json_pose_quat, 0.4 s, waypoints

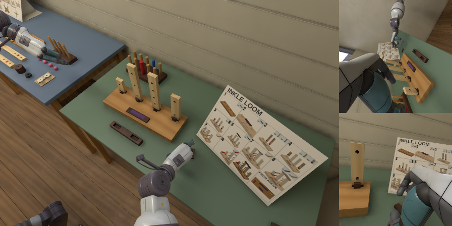R 796 -196 856, 36 38 -85, 93 -19 31, 24, tips 24 27 133, 25 89 136, 9 54 93. L 612 429 1080, 58 0 -81, -14 98 -10, 37, tips 21 -19 153, 21 -97 155, 9 -54 93. Base. Camera 545 -456 1637, 36 46 -81, 76 -65 -3
{"right": {"position": [0.796, -0.196, 0.856], "rotation": [0.024, -0.721, -0.636, -0.274], "gripper": 0.024, "thumb": [0.024, 0.027, 0.133], "index": [0.025, 0.089, 0.136], "middle": [0.009, 0.054, 0.093]}, "left": {"position": [0.612, 0.429, 1.080], "rotation": [0.303, -0.084, 0.949, -0.025], "gripper": 0.037, "thumb": [0.021, -0.019, 0.153], "index": [0.021, -0.097, 0.155], "middle": [0.009, -0.054, 0.093]}, "base": [0.000, 0.000, 0.000]}

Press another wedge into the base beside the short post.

{"right": {"position": [0.822, -0.217, 0.830], "rotation": [0.072, -0.842, -0.446, -0.293], "index": [0.025, 0.089, 0.135], "middle": [0.008, 0.054, 0.092]}}
